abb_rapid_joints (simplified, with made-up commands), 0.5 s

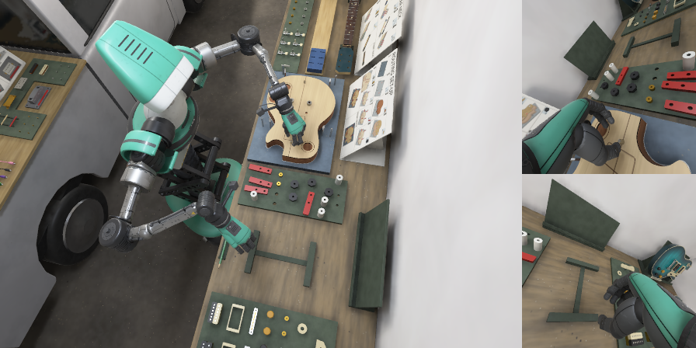R joints 114 92 -85 119 71 -86 51, 453 -416 207, -1 1 -100, 91 -42 -1, 28, tips 15 25 124, 21 68 125, 4 69 125, -12 69 122, -27 71 109. L joints 95 45 -83 106 77 -61 22, 529 54 111, -1 1 -100, -74 67 1, 34, tips 15 -22 124, 24 -71 125, 7 -71 125, -10 -41 66, -21 -39 60. Torso joints 233. Base. Camera 656 -664 1303, -16 40 -90, 97 22 -8
T_ROB_R: MoveAbsJ [114.3,91.5,-85.2,119.3,71.4,-85.7,50.7], v10, fine, tool0;
T_ROB_R: g_MoveTo 27.9;
T_ROB_R: Set_thumb [15.2,25.5,124.1];
T_ROB_R: Set_index [21.3,68.1,125.4];
T_ROB_R: Set_middle [4.2,68.7,125.1];
T_ROB_R: Set_ring [-12.2,69.2,121.5];
T_ROB_R: Set_little [-27.1,71.1,108.7];
T_ROB_L: MoveAbsJ [95.3,44.5,-83.3,105.6,76.7,-60.9,21.7], v10, fine, tool0;
T_ROB_L: g_MoveTo 33.8;
T_ROB_L: Set_thumb [15.1,-22.5,124.4];
T_ROB_L: Set_index [23.8,-71.3,125.0];
T_ROB_L: Set_middle [6.7,-71.1,124.9];
T_ROB_L: Set_ring [-10.1,-40.6,65.7];
T_ROB_L: Set_little [-21.3,-39.0,59.5];
Set_torso [233.1];
Set_base [0.0,0.0,0.0];

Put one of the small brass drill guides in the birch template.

T_ROB_R: MoveAbsJ [114.3,91.4,-85.1,119.3,71.4,-85.8,50.8], v10, fine, tool0;
T_ROB_R: g_MoveTo 28.1;
T_ROB_R: Set_thumb [15.2,25.4,124.9];
T_ROB_R: Set_index [20.5,68.2,125.4];
T_ROB_R: Set_middle [4.4,68.8,124.9];
T_ROB_R: Set_ring [-12.2,69.8,121.6];
T_ROB_R: Set_little [-27.6,71.6,108.7];
T_ROB_L: MoveAbsJ [96.0,27.5,-86.3,101.6,67.2,-62.9,38.3], v300, fine, tool0;
T_ROB_L: g_MoveTo 34.0;
T_ROB_L: Set_thumb [14.9,-22.5,124.4];
T_ROB_L: Set_index [23.8,-71.4,124.9];
T_ROB_L: Set_middle [6.7,-71.2,124.9];
T_ROB_L: Set_ring [-10.1,-41.2,65.1];
T_ROB_L: Set_little [-21.1,-39.0,59.7];
Set_base [0.0,0.1,0.0];
